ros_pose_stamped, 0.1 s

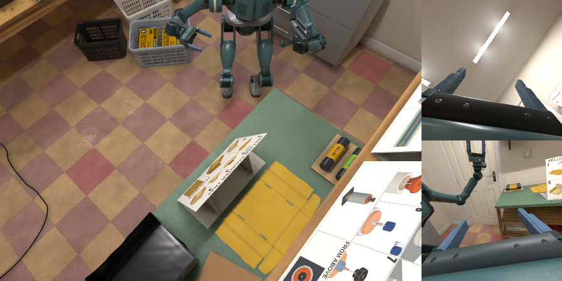R 327 -276 957, 45 89 -7, 89 -44 5, 110. L 500 144 1248, 15 -26 95, 91 42 -2, 110. Base. Camera 1434 -196 2038, -43 -4 -90, 0 100 -4
right_pose: {position: {x: 0.3273, y: -0.2758, z: 0.9565}, orientation: {x: -0.613, y: -0.399, z: -0.588, w: 0.345}}
right_gripper: {position: 0.1100}
left_pose: {position: {x: 0.5000, y: 0.1435, z: 1.2477}, orientation: {x: 0.072, y: 0.133, z: -0.533, w: 0.833}}
left_gripper: {position: 0.1100}
base: {forward: 0.0000, left: 0.0000, turn_left: 0.000}

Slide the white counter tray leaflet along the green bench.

right_pose: {position: {x: 0.3273, y: -0.2761, z: 0.9560}, orientation: {x: -0.613, y: -0.399, z: -0.588, w: 0.345}}
left_pose: {position: {x: 0.4678, y: 0.0776, z: 1.2591}, orientation: {x: 0.199, y: 0.009, z: -0.425, w: 0.883}}
